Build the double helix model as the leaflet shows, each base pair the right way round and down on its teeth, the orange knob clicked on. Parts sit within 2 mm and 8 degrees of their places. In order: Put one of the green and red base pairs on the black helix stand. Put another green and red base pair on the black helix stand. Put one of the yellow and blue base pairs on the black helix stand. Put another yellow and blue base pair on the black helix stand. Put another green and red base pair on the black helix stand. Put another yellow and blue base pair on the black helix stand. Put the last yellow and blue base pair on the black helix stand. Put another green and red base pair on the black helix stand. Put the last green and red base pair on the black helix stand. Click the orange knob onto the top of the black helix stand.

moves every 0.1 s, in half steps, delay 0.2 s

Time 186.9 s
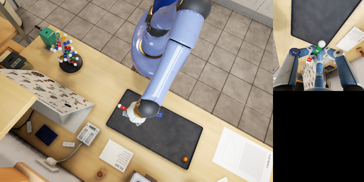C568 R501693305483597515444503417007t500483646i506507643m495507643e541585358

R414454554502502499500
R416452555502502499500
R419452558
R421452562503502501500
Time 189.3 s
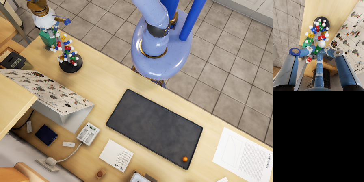C568 R411660389487597520437508423007t500483646i506507643m495507643e499585375

hold
R500500500
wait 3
R506508501500502500500
R511516505503502501500
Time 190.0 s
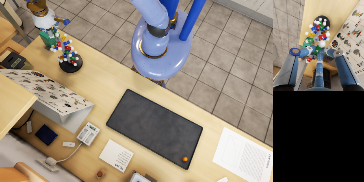C568 R411661389487597520437507423007t500483646i506507643m495507643e499585375

R513520506503502501500
R514522503502502499500
R510522501502502499500
R506520501
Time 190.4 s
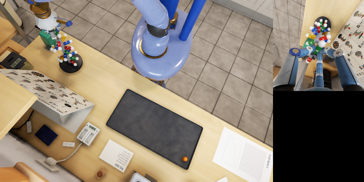C568 R413664390487597521436508424007t500483646i506507643m495507643e500584374

R501520502
R501518502
R502516499
R503512498
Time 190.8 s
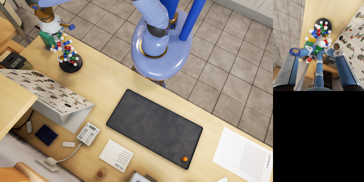C568 R414669390488597522436509424007t500483646i506507643m495507643e500585373

R503510498
R503508501
R501508502
R498506501
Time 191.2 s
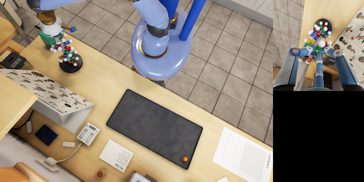C568 R415671390488597522436509424007t500483646i506507643m495508643e500585373

R497508502
R498510504
R501514502
R503518501
